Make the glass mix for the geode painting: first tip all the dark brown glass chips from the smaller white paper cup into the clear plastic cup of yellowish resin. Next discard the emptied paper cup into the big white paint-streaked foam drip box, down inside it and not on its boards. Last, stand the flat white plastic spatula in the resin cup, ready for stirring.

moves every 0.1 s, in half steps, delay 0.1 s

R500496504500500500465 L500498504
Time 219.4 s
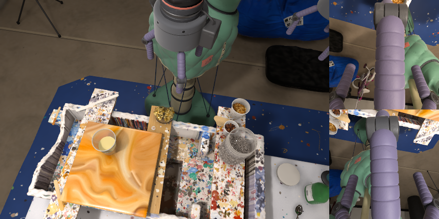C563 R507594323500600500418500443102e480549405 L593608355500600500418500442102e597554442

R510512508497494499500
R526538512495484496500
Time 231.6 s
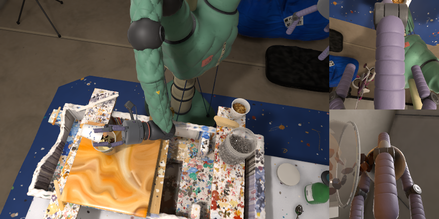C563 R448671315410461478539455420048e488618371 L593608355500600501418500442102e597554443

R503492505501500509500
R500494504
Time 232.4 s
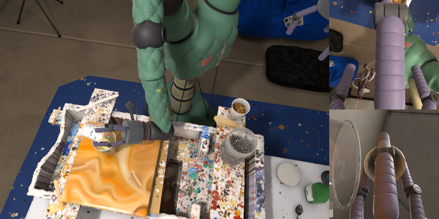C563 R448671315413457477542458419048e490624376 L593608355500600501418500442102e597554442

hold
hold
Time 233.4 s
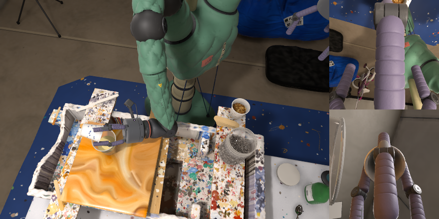C563 R448669315407472477534451420048e490616377 L593608355500600501418500442102e597554442

R522482501479508436500
R537490496467516440500
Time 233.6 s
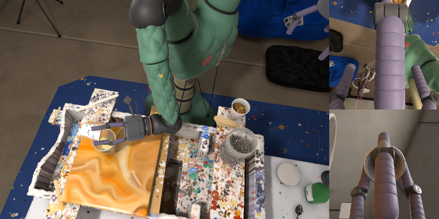C563 R449668315403489479523442422048e490606378 L593608355500600501418500442102e597554442

R551496492460524447500
R561500488455528450500
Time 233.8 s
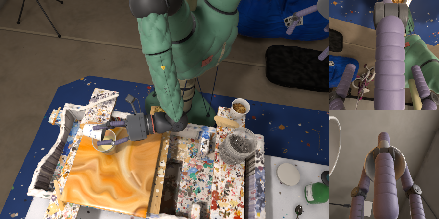C563 R452667314401505484509432427048e491600380 L593608355500600500418500442102e597554442

R564500486453530454500
R566500485453530454500
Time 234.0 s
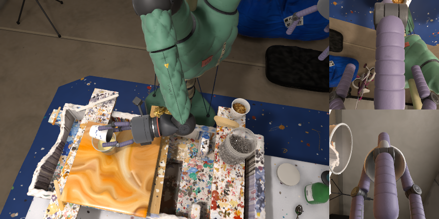C563 R457668313402517491493423437048e493598379 L593608355500600501418500442102e597554442

R564500486454532456500
R566502485453532454500
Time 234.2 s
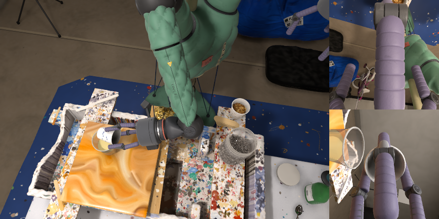C563 R463668311404529496477417450048e495597379 L593608355500600501418500442102e597554442

R566502485451532455500
R566502485451530455500
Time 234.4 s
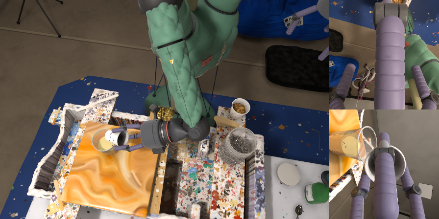C563 R468668310409541500462415464048e497596379 L593608355500600500418500442102e597554442

R568502484452530457500
R573508481453530454500
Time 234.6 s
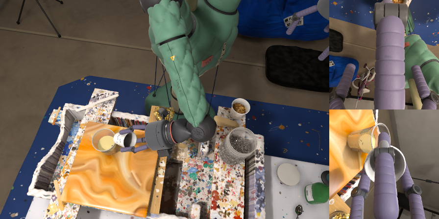C563 R474669308415552501448416481048e498594379 L593608355500600501418500442102e597554442

R581522478454530456500
R595548474456528457500
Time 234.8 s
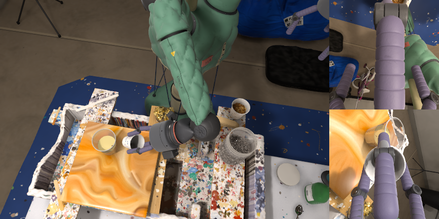C563 R480670307422563501437422497048e498593380 L593608355500600500418500442102e597554442

R607572468460526462500e530534484
R615592466462524465500e537548477
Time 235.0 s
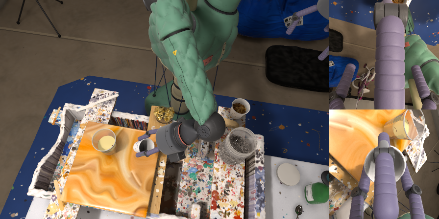C563 R488674304431572498428431512048e499593380 L593608355500600500418500442102e597554442

R619600464463522467500e542556474
R618604466465522467500e542558474
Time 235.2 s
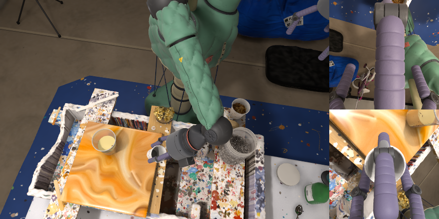C563 R495680301436577496424438522048e502597378 L593608355500600500418500442102e597554442

R612606468465520467500
R589618473470516471500
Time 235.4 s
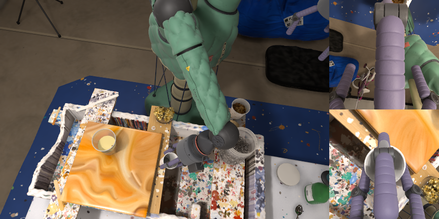C563 R508691297445583490420451536048e506602375 L593608355500600500418500442102e597554442

R557632481476512477500
R514642489484508486500
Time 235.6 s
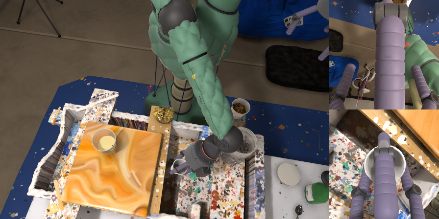C563 R516701295451586486419461544048e509607373 L593608355500600500418500442102e597554443

R480646498
R460644504
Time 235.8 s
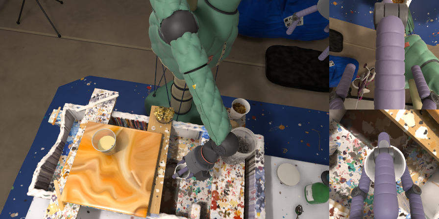C563 R517713293454587484419466548048e511613371 L593608355500600500418500442102e597554443

R453636508
R458616508
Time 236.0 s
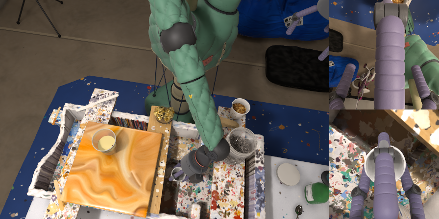C563 R513726293454587484419467548048e510620369 L593608355500600500418500442102e597554443

R465596508
R471578506
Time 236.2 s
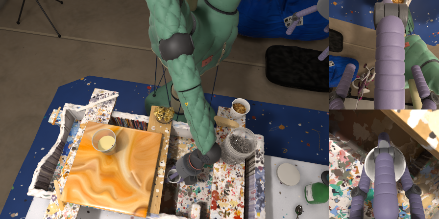C563 R510736294455588483419467548048e510626367 L593608355500600500418500442102e597554443

R475564506500498500511e496554493
R484542505
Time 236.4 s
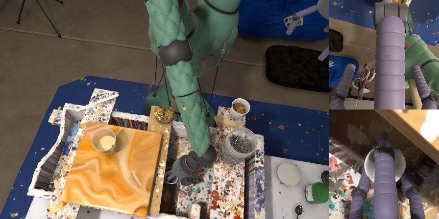C563 R508743294455587483419467548048e509631366 L593608355500600500418500442102e597554443

hold
hold
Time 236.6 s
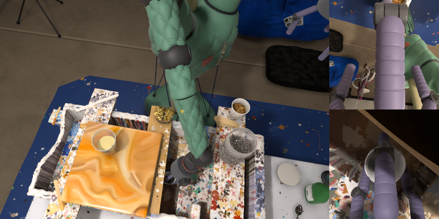C563 R506747294455588483419467548048e509635365 L593608355500600500418500442102e597554443

hold
hold
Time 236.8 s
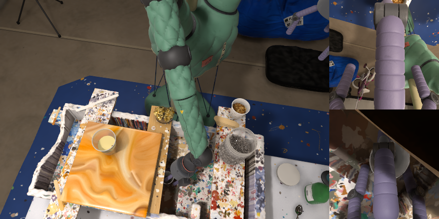C563 R506747294455588483418467548059e509635366 L593608355500600500418500442102e597554443

hold
R499498503
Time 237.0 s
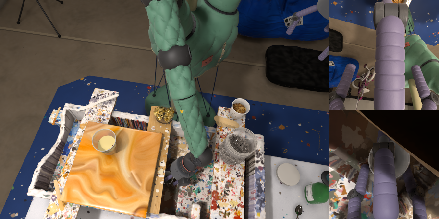C563 R506747294455588483418467547059e509635366 L593608355500600500418500442102e597554443

hold
hold
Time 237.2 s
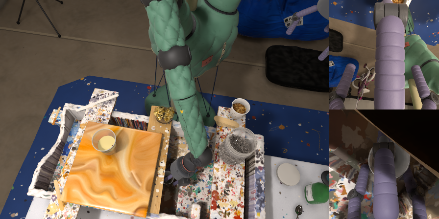C563 R506747294455588483418467547059e509635366 L593608355500600501418500442102e597554443

hold
R511472507
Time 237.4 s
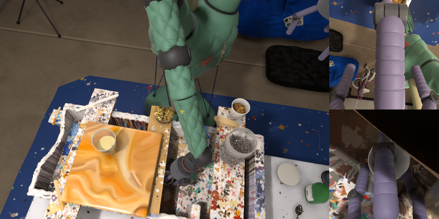C563 R506747294455588483418467547059e509635366 L593608355500600501418500442102e597554443

R522448510497500499500
R532420510
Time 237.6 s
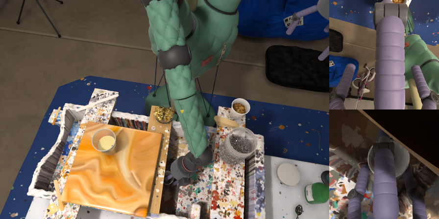C563 R507746294455588483418467547059e509635366 L593608355500600501418500442102e597554443

R539402509
R544378506
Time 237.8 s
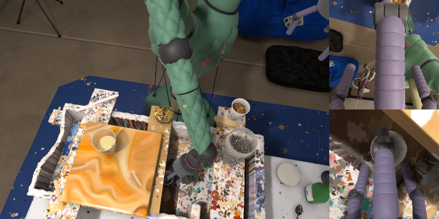C563 R509741295455587482418468548059e509630367 L593608355500600501418500442102e597554443

R545360505500500500486
R535350514502498499500
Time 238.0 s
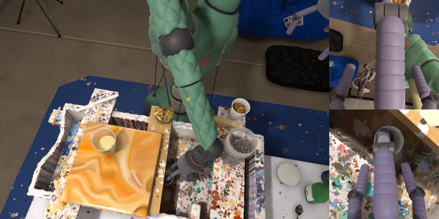C563 R513729295455587481418468548059e510624369 L593608355500600501418500442102e597554443

R516354530504496495500e482396532
R482378551508494490500e456384539
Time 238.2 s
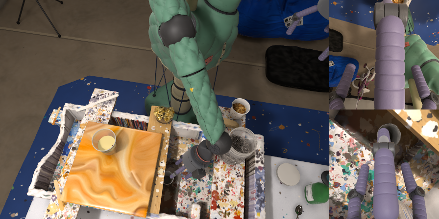C563 R516717296456588481418468547059e510616372 L594608355500600501418500442102e597554442

R452406570509490487500e439390553
R429428587512488485500
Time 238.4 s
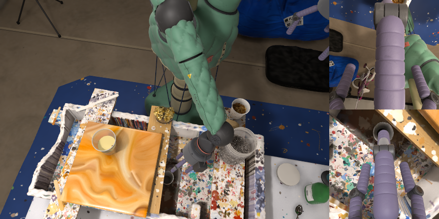C563 R515706300459589482416470545048e507607376 L593608355500600501418500442102e597554442

R420436595512486485500
R417434597513486483500
